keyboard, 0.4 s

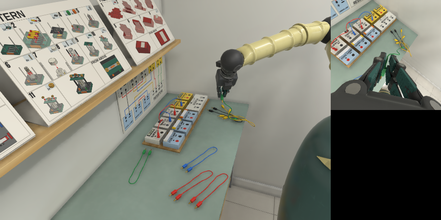R 236 501 1003, 0 83 55, 100 0 1, 11. Base. Camera 1647, -3 51 86, 100 6 0

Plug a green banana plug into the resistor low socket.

> a24 f30 s69 x11
